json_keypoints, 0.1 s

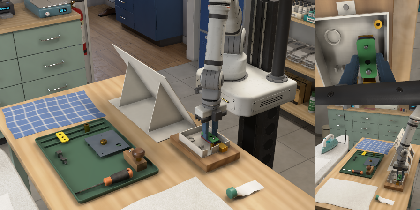R 353 245 65, 0 1 -100, -100 1 0, 29. Base. Camera 1240 1314 933, -46 -75 -47, -84 54 -2
{"arm": {"points": [353.3, 243.9, 185.4, 378.1, 244.5, 65.4, 328.6, 245.0, 65.4]}, "base": [0.0, 0.0, 0.000]}

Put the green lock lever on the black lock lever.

{"arm": {"points": [353.3, 244.0, 185.2, 385.6, 244.2, 65.2, 321.2, 245.4, 65.1]}}
